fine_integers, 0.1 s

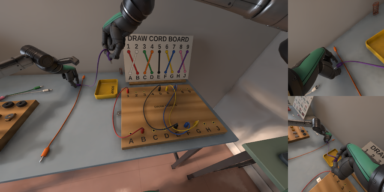R 553 26 1026, -15 27 -95, 87 49 0, 2, tips 18 34 107, 18 56 109, 7 45 63, -10 43 56, -22 42 51. L 721 257 818, 0 0 -100, -100 1 0, 12, tips 15 -28 124, 15 -66 125, 6 -43 74, -10 -40 66, -21 -39 59. Base. Camera 215 -18 1164, 71 -18 -69, -19 -98 6
55265,2614,102625,-14519,-24685,-2304,230,1762,3352,10658,1842,5626,10901,674,4538,6259,-1027,4309,5607,-2200,4206,5064,72064,25705,81822,-22083,22316,-57,1159,1488,-2810,12413,1502,-6612,12548,644,-4326,7366,-1001,-4033,6568,-2100,-3940,5924,0,0,0

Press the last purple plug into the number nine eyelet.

55289,2605,102598,-14518,-24682,-2301,0,1764,4075,10321,2140,4464,10183,676,4541,6252,-1061,4257,5588,-2161,4207,5054,72096,25710,81468,-22062,22331,-56,1188,1500,-2808,12415,1463,-6654,12532,637,-4344,7323,-1009,-4077,6520,-2140,-3943,5859,-5,0,-1
